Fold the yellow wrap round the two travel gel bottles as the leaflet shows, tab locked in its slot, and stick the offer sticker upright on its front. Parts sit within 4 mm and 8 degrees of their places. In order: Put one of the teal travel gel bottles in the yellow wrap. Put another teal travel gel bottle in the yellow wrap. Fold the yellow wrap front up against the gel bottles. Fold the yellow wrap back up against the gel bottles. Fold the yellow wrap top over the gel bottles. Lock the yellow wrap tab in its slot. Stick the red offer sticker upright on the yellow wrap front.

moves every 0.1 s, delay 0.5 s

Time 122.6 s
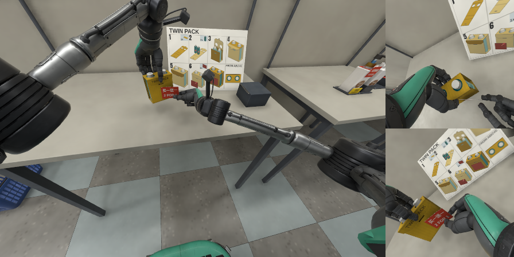C546 R486576365410529534538512592000t515539624i516561625m507543574r490540566l478539560e594565285 L467559372507599488553486416045t515485624i521425626m504425625r488425622l472428609e440531283 E488532

Rt502516494i503483493m500500497l501500497 Lt501479496i500510498m500509497
R499499498t501512495i502489495m500500497r500500497l501500497
Rt501512495i502488495m500500497r500500497l501500497
Rm500500497
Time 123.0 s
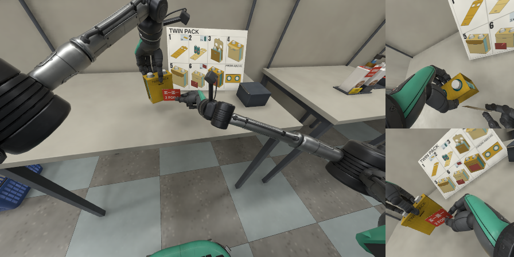C546 R488575359411531534539511592000t515542624i516560625m507543574r490540566l478539560e597565283 L467559372507599488553486416045t515485624i521425626m504425625r488425622l472428609e440531283 E488532

R498500501500499500500t501512495i502487495m500500497r500500497l500500498
R495501505501497500500t502513495m500500497l500500498
R492501507501496501500t502513494i503486494m500500497r500501497
R492501508500496501500t502514494m500500497l500501498e495497506
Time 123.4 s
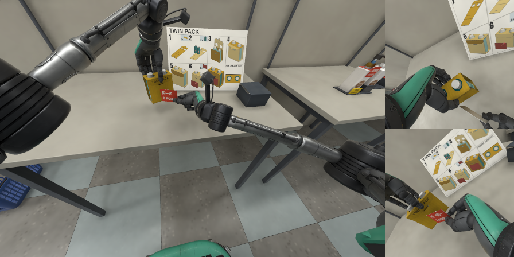C546 R486574356412533534539510592000t515545623i516555624m507543571r490540563l479539556e596565284 L467559372507599488553486416045t516485624i521425626m504425625r488426622l472428609e440531283 E488532

R492501508500497500500i503485494m500500497
R493501508
R494500508m500501498r499501499l500501499
R495500508
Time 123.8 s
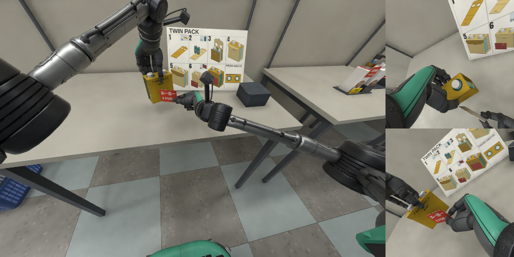C546 R485575357411532532537510592000t515545623i516555624m507544567r490540559l479539554e595565284 L467559372507599488553486416045t516485624i521425625m504426625r488426622l472428609e440531283 E488532

R495501508500501500500
R494501507500502500500t501514494r500502499l500501500
R494500506501505500500
R495499503501510499500
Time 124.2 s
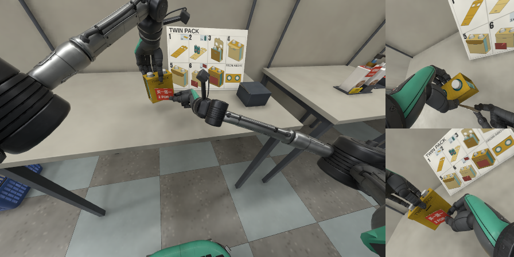C546 R481575360410532528533510594000t516545623i518555624m507544564r491541557l479540552e592565287 L467559372507599488553486416045t516485624i521425625m504426625r488426622l472428609e440531283 E488532

R496500501501513499500 Lt499479496l501501500
R496500500501514499500e482508505
R497499500501511500500
R498499500501506500500
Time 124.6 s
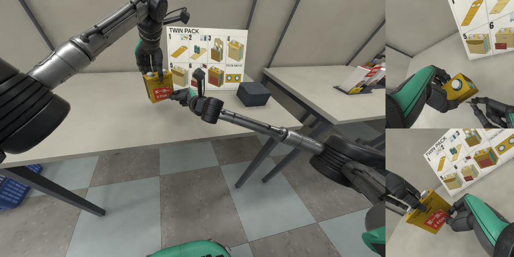C546 R479576363410532529534510593000t516545623i518555624m507545562r490542556l478541551e589566288 L467559372507599488553486416045t516485624i521425625m504426625r488426622l472428609e440531283 E488532

hold
L501498499
Rt502515494
hold
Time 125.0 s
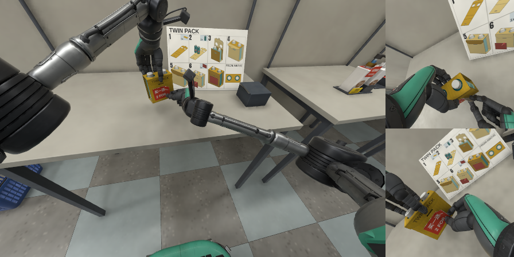C546 R477576365416533544549508587000t516545623i519555624m507545562r490543556l478542551e582569290 L467559372507599488553486416045t516485624i521425625m504426625r488426622l473428609e440531283 E488532

hold
R501499499
R502499498
R503500498
R503500499
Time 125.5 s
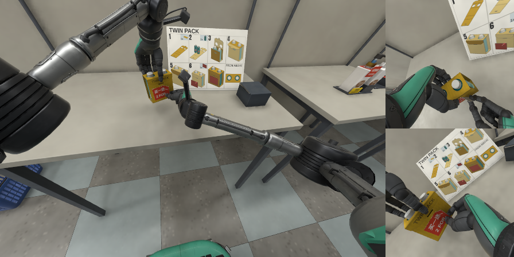C546 R477576365419532549554508584000t516545623i518555624m507545562r490543556l478542551e580570291 L467559372507599489553487416045t516485624i521425625m504425625r488426622l473428609e440531283 E488532

hold
R502500500
R502499501
R500499502
Rt503515493 Lm501509497l499500500
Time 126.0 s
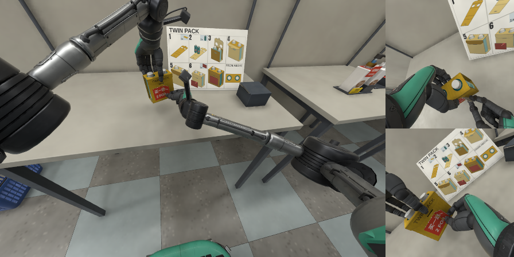C546 R478575365419532549553508584000t516545623i519555625m507545562r490543556l478542551e581570290 L467559372507599489552486416045t516485624i521425625m504426625r488426622l473428609e440531283 E488532

hold
R500500500
hold
Lt498480496l500501500
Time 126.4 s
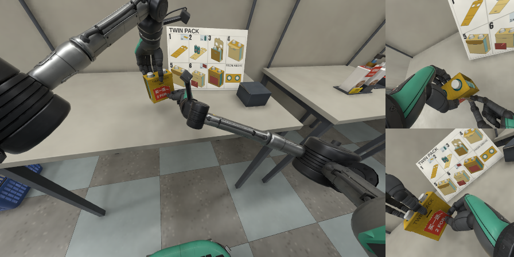C546 R478575365419532549553508584000t517545623i519555624m507545562r490543556l478542551e581570290 L467559372507599489553486416045t516485624i521425625m504426625r488426622l473429609e440531283 E488532

hold
hold
R501499498
R501499495
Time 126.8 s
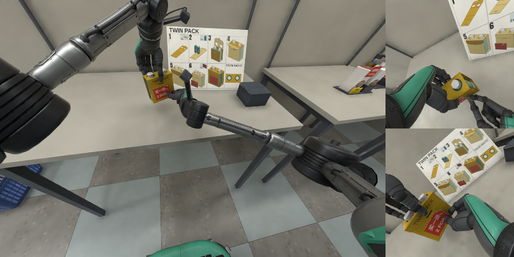C546 R478576366419532549553508584000t517545623i519555624m507545562r490543556l478542551e581570290 L467559372507599489553487416045t516485624i521425625m504426625r488426622l472429609e440531283 E488532

R502499493
R502499491
R501499490
R500499488
R500499487
R500499487e504499498 Ll501502500
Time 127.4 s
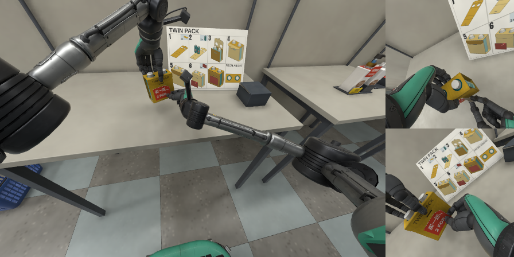C546 R478575364419532549554508584000t517545623i519555625m507545562r490543556l478542551e581570290 L467559372507599489553486416045t516485624i521425625m504426625r488426622l472429609e440531283 E488532

R501500487
R501500487t504514493
R503501488
R503499489
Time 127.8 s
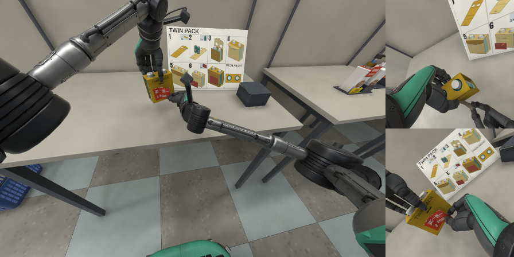C546 R479575360419532549554508584000t517545623i519555625m507545562r490543556l478542551e583571289 L467559372507599488553486416045t516485624i521425625m504426625r488426622l472429609e440531283 E488532

R506498491
R508498494500499500500
R510498502500493500500
R511498509501486500500
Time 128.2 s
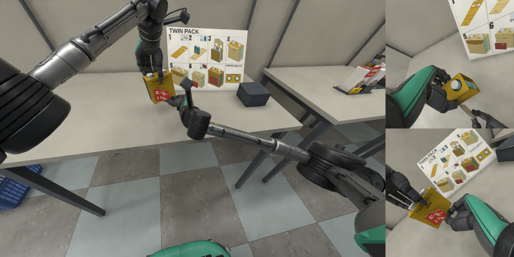C546 R479576355419532549554508584000t517545623i519555625m507545562r490543556l478542551e584572288 L467559372507599488553486416045t515485624i521426625m504426625r488426622l473431609e440531283 E488532

R512498512501483499500e526479493 Lt500479496l499499500
R512498511501484499500e522479495
R508497507501490500500
hold
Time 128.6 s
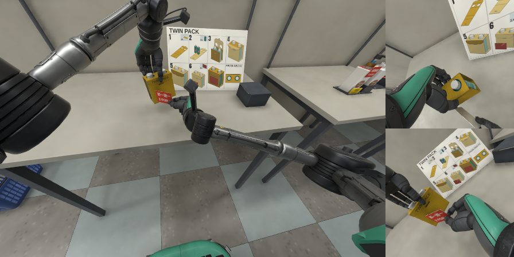C546 R481575352418532547552508585000t517545622i519555625m507545562r490543556l478542551e587572286 L467559372507599488553486416045t515485624i521426625m504426625r488426622l473431609e440531283 E488532

hold
R500499500
R500499501 Lt501479496r500503499
R497498504498504497500
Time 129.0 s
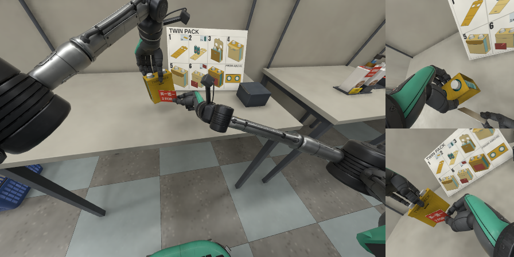C546 R486575356410533529533506594000t518545622i519555625m507545562r490543556l478542551e597565284 L467559372507599488553486416045t515485624i521426625m504426625r488426622l472430609e440531283 E488532

R493497508497507494500
R492498509497506495500
R493501509
R494501509
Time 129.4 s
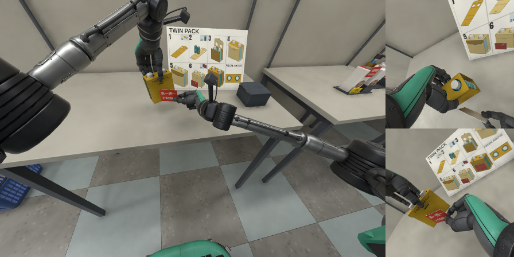C546 R486574356410532528531506595000t518545622i519555625m507545562r490543556l478542551e598563283 L467559372507599488553486416045t515485624i521426625m504426625r488426622l472430609e440531283 E488532

R494500509
R494500509
R494500508501502500500 Lr500501500
R494500504502507500500e488504505
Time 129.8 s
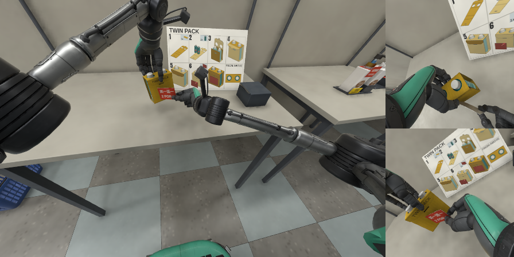C546 R484574360414539533538507592000t518545622i519555625m507545562r490543556l478542551e593563287 L467559372507599488553486416045t516485624i521425625m504426625r488427621l472430609e440531283 E488532

R496500502502511499500
R496500501502513499500
R496501500502512500500
R497501500501508500500
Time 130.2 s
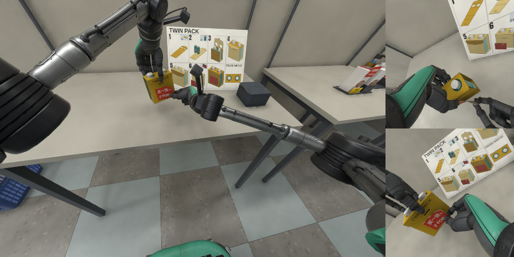C546 R481575364414539533539507592000t518545622i519555625m507545562r490543556l478542551e590564289 L467559372507599488553486416045t516485624i521425625m504426625r488427621l472430609e440531283 E488532

R499500500
hold
hold
R499498499501502500500t502507497i500492497
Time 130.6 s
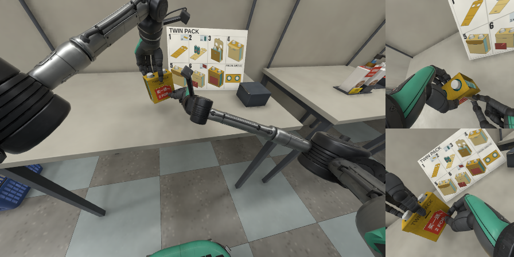C546 R480575366421538547552504585000t518545622i519555625m507545562r490543556l478542551e584566291 L467559372507599488553486416045t516485624i521425625m504426625r488426622l472430609e440531283 E488532

R498497498501505500500t500499500i500499500
R495498496501509500500i500501500
R494499496502513500500
R493499496502515500500t501500500i500501500e473505506
R493499496502516500500
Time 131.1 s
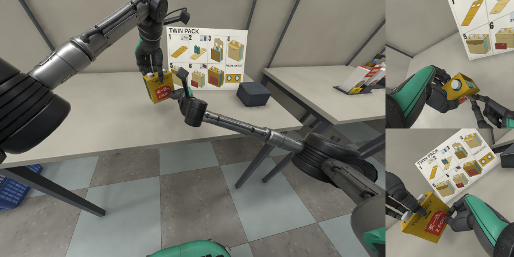C546 R479575366423538551556504582000t518545622i519555625m507545562r490543556l478542551e580568292 L467559372507599489553487416045t516485624i521425625m504426625r488426622l472430609e440531283 E488532

R493498496502515500500t500492500i500506500m500500501r500499501l500500501
R493499497502514499500t499487501i499511500m500499506r500498504l501498503e470509501
R494499499502511499500t498487501i498513500m500500507r500499503l500499503e474510498
R496500500501508500500t498491501i497510500m500500506r500499506l501498505e479509497
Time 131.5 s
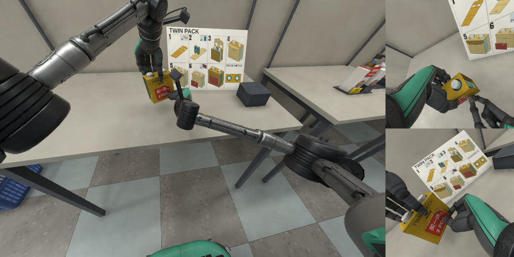C546 R478575365430537561566502575000t517544623i518557625m507545562r490543556l478542551e575571293 L467559372507599489553487416044t516485624i521425625m504426625r488426622l472430609e440531283 E488532

R498499500501506500500i497506500m499500506l500500503e485507496
R499500500501505500500t500502500i499500500r500499506l501499505
R500500500t501509499i501491499m500500501r500500501l501500501
Rt502515496i502484496m500500497r500500497l501500498
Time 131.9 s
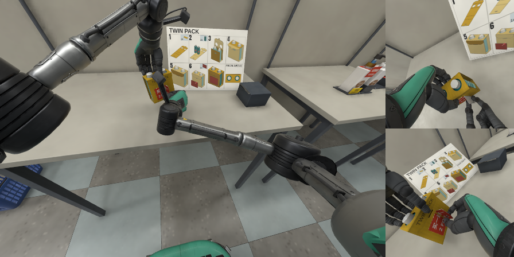C546 R477575365445536575581500559001t517537623i518562625m507544564r490542557l478541552e563573294 L467559372507599489553487416044t516485624i521425625m504426625r488426622l472430609e440531283 E488532

Rt502516495i502483495r500500497
Rt499487503i499503502m500500502r500500502l500500502
Rt499481505i498510504m500499504
Rt499481504i498511504r500500502
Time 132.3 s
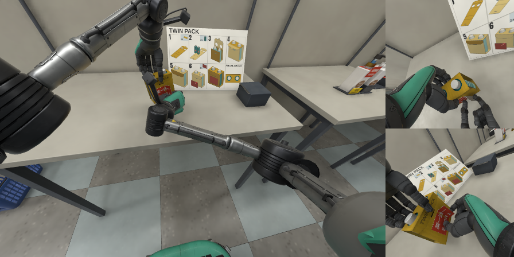C546 R476575365452535581586499551009t515533623i515570625m506544572r490541564l478540557e556576293 L467559372507599489552487416045t516485624i521425625m504426625r488426622l472430609e440531283 E488532

Rt499493501i498508502m500500502r500500502
hold
Rt501496500
hold
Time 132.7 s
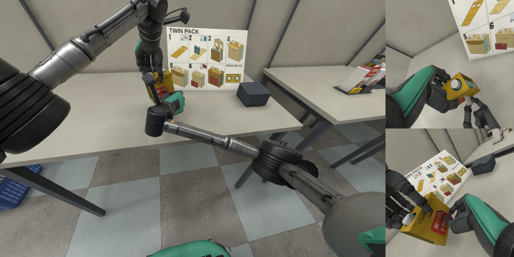C546 R476575365453535581586499550000t516543621i517558622m506544570r490541562l479540556e556576293 L467559372507599489553486416044t516485624i521425625m504426625r488426622l472430609e440531283 E488532

Rt501496501i499501500
R500500502i499500499
R501500503i500499499
R501499502t502496501
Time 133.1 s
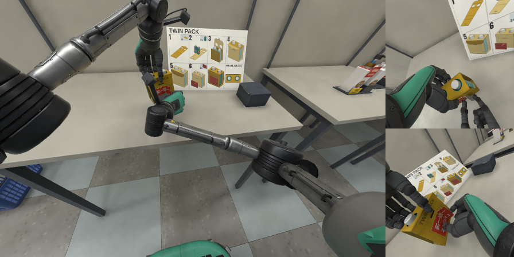C546 R476575365453535581586499551012t514529624i515568626m506543574r490541566l479540559e556576293 L467559372507599489552487416045t516485624i521425625m504425625r488426622l472430609e440531283 E488532

R501499501t502491500i500505499
Rt502484500i500510500
Rt502477499i500515500
Rt502476498i500513500
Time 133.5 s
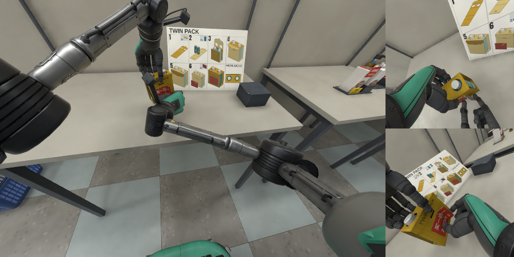C546 R476575365453535581586499551013t514528624i514568626m506543574r490541566l479540559e556576293 L467559372507599489552487416045t516485624i521425625m504425625r488426622l472430609e440531283 E488532

Rt502480498
Rt502488499
Rt504495500
Rt503500500
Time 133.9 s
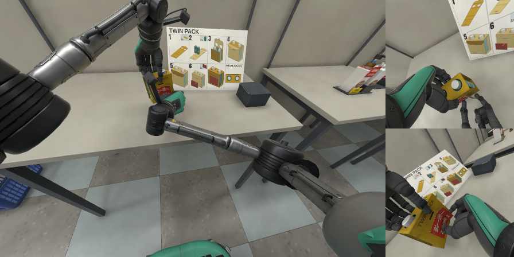C546 R476575366453535581586499551021t515522624i515573625m506543575r490541566l479540559e556576293 L467559372507599489553487416045t515485624i521425625m504425625r488425622l472429609e439531283 E488532

Rt503502500 Lt502480497l501501500
Rt501505500
Rt501506501
R500499500t502507501
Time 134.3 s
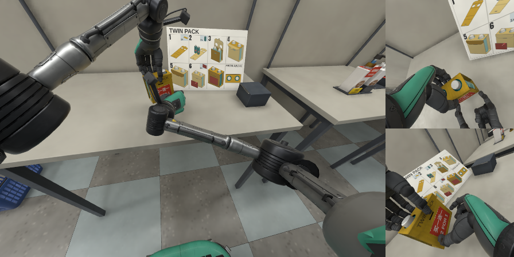C546 R476575366453535581586499551051t515498623i515585625m506543575r490541566l479540559e556576293 L467559372507599489552487416045t515485624i521425625m504425625r488425622l472429609e439531283 E488532

R502499498t503506501
R504498496500499500500t501506501i500496500
R505493496499492500500t499510501i500490500
R505490497498485500500t498513500i500488500
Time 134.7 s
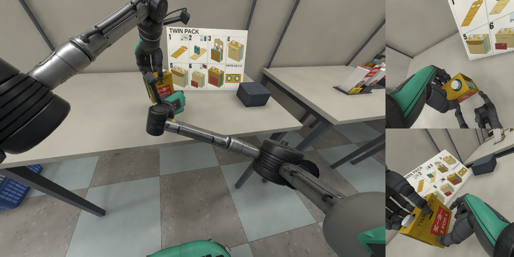C546 R476575366453535581586499551050t516499623i515585625m506543575r490541566l479540559e556576293 L467559372507599489552487416045t515485624i521425625m504425625r488425622l473429609e440531283 E488532

R505488498498482500500t499511500i500488500
R503487499499483501500t500509500i501488500
R499488500499488501500t500509500i501488500
R496492502500494500500t500509500i501490500
